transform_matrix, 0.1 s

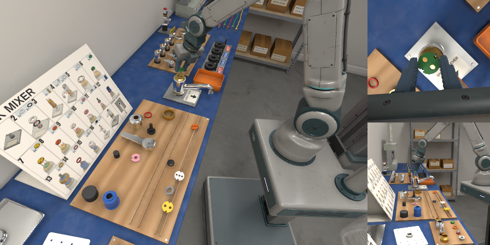R 473 -319 140, 23 -23 -95, -85 -51 -8, 32. Camera 499 431 641, -6 -66 -75, -100 -1 9
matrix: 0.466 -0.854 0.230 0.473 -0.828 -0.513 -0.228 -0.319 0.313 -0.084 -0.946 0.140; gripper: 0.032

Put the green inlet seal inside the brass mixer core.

matrix: 0.466 -0.854 0.231 0.473 -0.827 -0.513 -0.228 -0.319 0.314 -0.085 -0.946 0.135; gripper: 0.025
